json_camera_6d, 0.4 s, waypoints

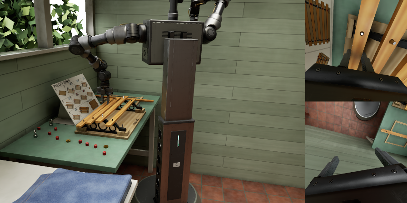R 329 -539 2047, -3 95 30, -96 5 -27, 110. L -355 12 1871, -3 96 29, 98 9 -19, 31. Base. Camera 642, 3 -95 -30
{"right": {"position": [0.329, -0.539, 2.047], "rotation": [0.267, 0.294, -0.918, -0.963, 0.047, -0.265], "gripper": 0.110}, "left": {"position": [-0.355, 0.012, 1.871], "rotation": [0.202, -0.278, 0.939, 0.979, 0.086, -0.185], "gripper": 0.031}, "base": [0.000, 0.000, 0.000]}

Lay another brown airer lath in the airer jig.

{"right": {"position": [0.329, -0.539, 2.047], "rotation": [0.267, 0.295, -0.917, -0.963, 0.047, -0.265], "gripper": 0.110}, "left": {"position": [-0.356, 0.022, 1.875], "rotation": [0.203, -0.282, 0.938, 0.978, 0.097, -0.183], "gripper": 0.000}, "base": [0.000, 0.000, 0.000]}
